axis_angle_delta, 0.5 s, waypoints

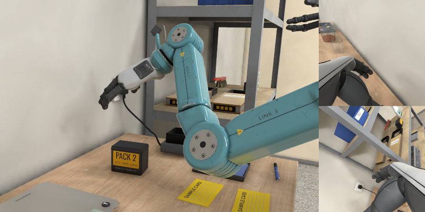R 429 83 1322, 37 93 -4, 84 -35 -41, 96, tips 15 -12 123, 21 106 124, 4 106 125. L 543 538 1097, 73 17 -67, 41 -89 22, 90, tips 15 5 125, 21 -99 126, 4 -99 125. Camera -266 734 1248, 91 -35 -21, -35 -94 3

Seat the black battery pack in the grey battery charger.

right position: 0.0 0.0 0.0
left position: -0.6 -2.7 -1.2; rotation: -0.09 0.70 0.71 12.1; gripper: 9.0; thumb: 0.0 0.0 0.0; index: 0.0 -0.1 0.0; middle: 0.0 0.0 0.0
